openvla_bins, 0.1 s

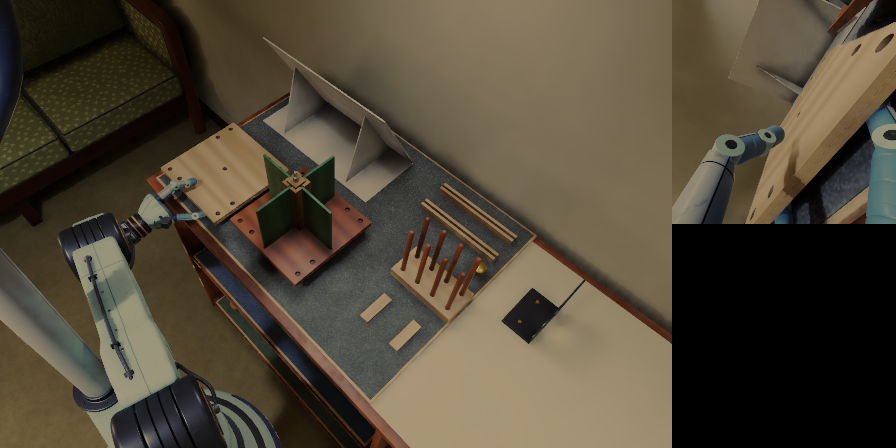R -367 -101 1266, 72 -64 28, 8 48 87, 99, tips 0 -8 147, 71 41 147, -71 41 147. Base. Camera 1876, 0 -56 -83

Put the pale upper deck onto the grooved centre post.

129 127 128 128 128 128 177 128 128 128 128 128 128 128 128 128 128 128 128
